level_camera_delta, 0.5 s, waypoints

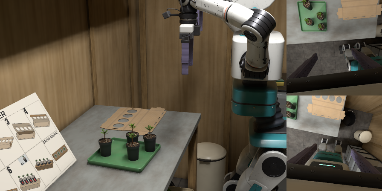R 245 264 1783, 0 100 0, 25 0 97, 128. L 160 350 1444, -1 100 1, 23 -1 97, 128. Base. Camera 681, -1 30 95, 100 3 0

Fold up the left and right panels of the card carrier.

R500500500 L450513444538476511500
